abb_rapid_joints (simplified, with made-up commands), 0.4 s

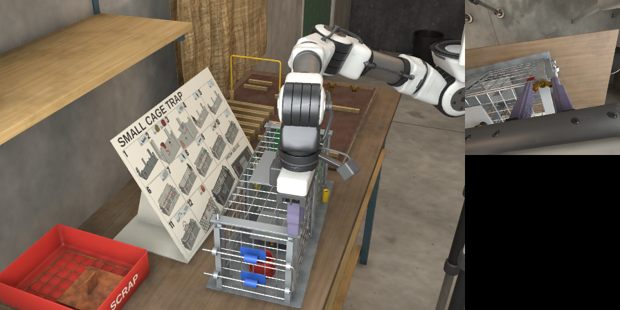R joints -31 112 -94 72 -68 94 98, 453 560 183, 0 0 -100, -10 99 0, 31. Torso joints 575. Base. Camera 265 1237 732, 35 -78 -51, -92 -40 -2
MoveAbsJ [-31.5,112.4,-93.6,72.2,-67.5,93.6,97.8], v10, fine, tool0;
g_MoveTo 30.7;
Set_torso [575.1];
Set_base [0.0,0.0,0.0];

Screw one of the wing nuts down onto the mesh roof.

MoveAbsJ [-31.5,112.3,-93.5,72.2,-67.6,93.6,97.3], v10, fine, tool0;
g_MoveTo 45.6;
Set_base [0.1,0.1,0.0];
